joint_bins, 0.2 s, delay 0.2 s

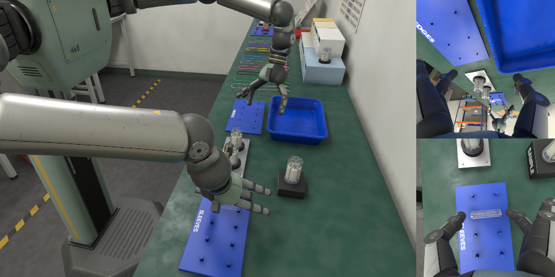R joints 88 50 -106 87 -50 22 131, 583 -211 60, 4 51 -86, 100 -2 4, 75, tips 0 -47 145, 23 100 131, 0 46 147, -23 101 131. L joints 96 25 -115 54 -71 39 -80, 643 201 106, -15 -34 -93, 92 -39 0, 105, tips 0 62 145, 23 -102 129, 0 -61 147, -23 -102 129. Torso joints 725. Base. Camera 664 -664 568, -21 79 -58, 97 24 -3

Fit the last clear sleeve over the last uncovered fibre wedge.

133 127 124 133 127 121 110 100 128 133 128 128 128 128 128 122 128 128 128 128 128 128 128 128 128 128 128 214 128 128 128 128 128 128 128 128 128 128 128 128 128 128 128 128
